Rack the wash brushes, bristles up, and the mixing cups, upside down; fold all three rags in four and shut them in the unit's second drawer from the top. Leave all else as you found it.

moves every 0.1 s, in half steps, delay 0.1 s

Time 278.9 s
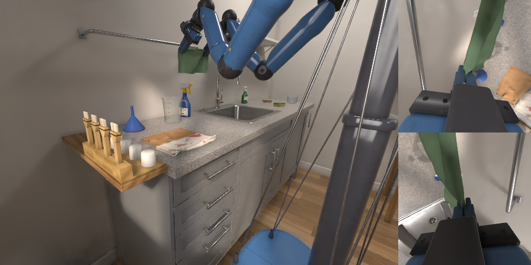C518 R508479545447571547448429547007e583500492 L477478512448571547553570453007e532497439

R520548484497500497500 L520546481496500496500
R520548484496500496500 L523548481496500496500
R520550481494500494500 L523550481496500496500
R520548481494500494500 L522550482494500494500
R520548481494500494500 L520550481494500494500
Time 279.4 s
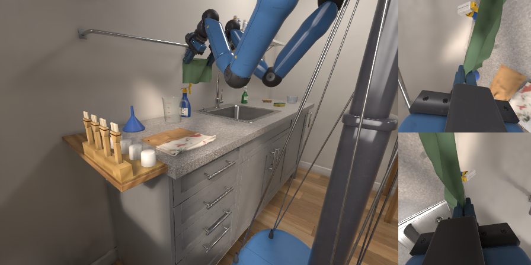C518 R514494539450575544445433550007e593508486 L484492507450575544556567450007e538506429

R520548481494500494500 L520550481494500494500
R522548482494500494500 L520548481494500494500
R520548484494500494500 L519548482494500494500
R520546484494500494500 L519548482494500494500
R519546482494500494500 L522548482494500494500
